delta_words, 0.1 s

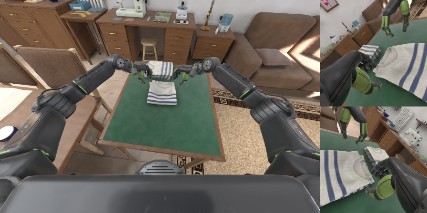R 121 465 526, -22 97 7, -65 -20 73, 40, tips 15 19 124, 21 75 125, 4 74 125, -13 75 122, -27 77 110. L -75 466 534, 22 97 6, -68 20 -71, 40, tips 15 -19 124, 21 -74 125, 4 -75 125, -13 -75 122, -28 -76 110. Base. Head 0 55. Camera 1313, 1 82 57, 100 -2 0

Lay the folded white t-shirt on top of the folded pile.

R left 5 down 8 near 7 tipaway 2 ccw 8t500500500i500500500m500500500r500500500l500500500 L right 3 down 8 near 7 tipaway 2 cw 9 tipright 1 close 1t500500500i500500500m500500500r500500500l500500500 B500500500 E499500
